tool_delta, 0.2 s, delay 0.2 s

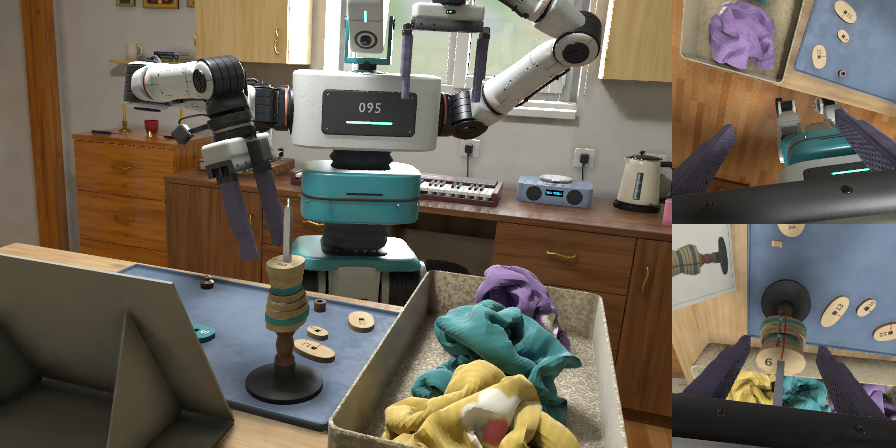R -97 280 931, 29 95 -12, 37 0 93, 85. L 206 59 1252, 0 100 0, -100 0 -7, 128. Base. Camera 514, 1 25 97, 100 -4 0

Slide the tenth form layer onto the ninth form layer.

R517499488500500500500 L500500500 B500500500
